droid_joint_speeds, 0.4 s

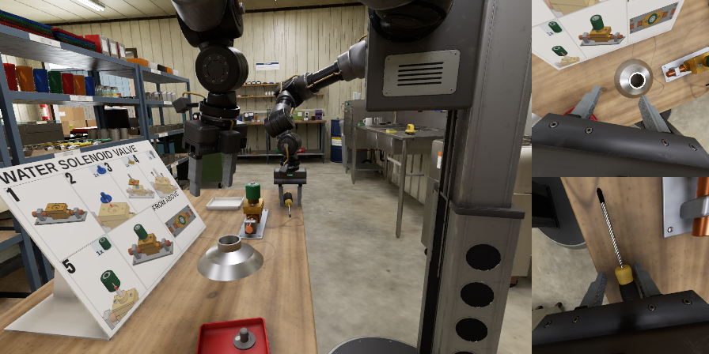R joints 74 21 -117 113 -66 -27 77, 365 -161 15, 0 0 -100, 97 23 0, 50. L joints 106 52 -123 139 -62 -21 149, 405 300 202, 24 -9 -97, -37 -93 0, 68. Torso joints 804. Camera 138 759 336, 31 -92 -23, -95 -32 -3

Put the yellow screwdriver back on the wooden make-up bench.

[0.07, 0.00, 0.03, 0.10, -0.07, 0.04, 0.10, 0.55, 0.00, 0.00, 0.00, 0.00, 0.00, 0.00, 0.00, 0.38, 0.000]
